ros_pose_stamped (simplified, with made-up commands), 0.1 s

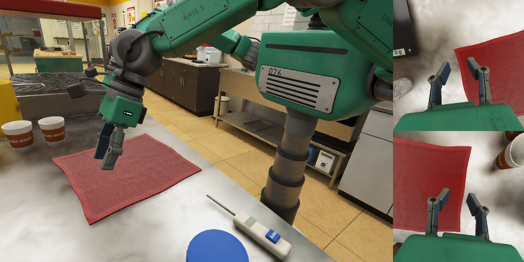R 666 -222 1005, 38 10 -92, 20 -98 -2, 38. L 690 67 1015, 39 10 -91, 20 -98 -2, 37. Base. Camera 696 468 1248, -43 -81 -40, -89 44 6
right_pose: {position: {x: 0.6662, y: -0.2220, z: 1.0051}, orientation: {x: -0.974, y: -0.096, z: -0.200, w: 0.033}}
right_gripper: {position: 0.0380}
left_pose: {position: {x: 0.6897, y: 0.0667, z: 1.0149}, orientation: {x: -0.974, y: -0.097, z: -0.204, w: 0.032}}
left_gripper: {position: 0.0374}
base: {forward: 0.0000, left: 0.0000, turn_left: 0.000}

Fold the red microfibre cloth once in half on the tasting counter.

right_pose: {position: {x: 0.7139, y: -0.2067, z: 0.9901}, orientation: {x: -0.964, y: -0.109, z: -0.239, w: 0.037}}
left_pose: {position: {x: 0.7053, y: 0.0690, z: 0.9911}, orientation: {x: -0.964, y: -0.110, z: -0.238, w: 0.034}}
base: {forward: 0.0000, left: 0.0001, turn_left: 0.000}
